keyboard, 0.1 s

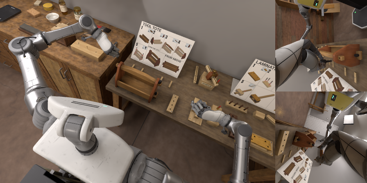R 405 720 413, -20 27 94, -98 -9 -18, 18, tips 15 27 134, 16 74 135, 7 47 80, -11 43 71. L -59 683 708, 62 72 30, -41 -2 91, 5, tips 16 -35 134, 17 -64 135, 7 -48 72, -11 -45 64. Base. Camera 1815, 9 84 54, 99 -10 0

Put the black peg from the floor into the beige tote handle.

R> x1 L> f9 s1 x5
